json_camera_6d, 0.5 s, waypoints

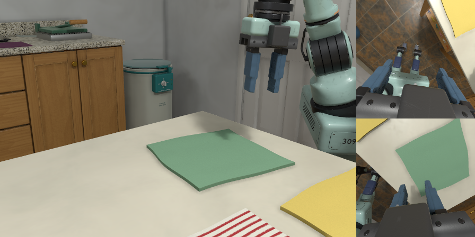R 160 -64 703, -8 95 29, -97 0 -25, 39. L 510 -158 629, 0 95 32, -99 -3 9, 94. Camera 299, 0 -95 -32
{"right": {"position": [0.160, -0.064, 0.703], "rotation": [0.238, 0.300, -0.924, -0.968, -0.002, -0.250], "gripper": 0.039}, "left": {"position": [0.510, -0.158, 0.629], "rotation": [-0.100, 0.315, -0.944, -0.995, -0.034, 0.094], "gripper": 0.094}}

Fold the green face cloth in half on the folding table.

{"right": {"position": [0.159, 0.005, 0.744], "rotation": [0.479, 0.283, -0.831, -0.869, 0.017, -0.495], "gripper": 0.039}, "left": {"position": [0.510, -0.158, 0.629], "rotation": [-0.100, 0.314, -0.944, -0.995, -0.034, 0.094], "gripper": 0.094}}
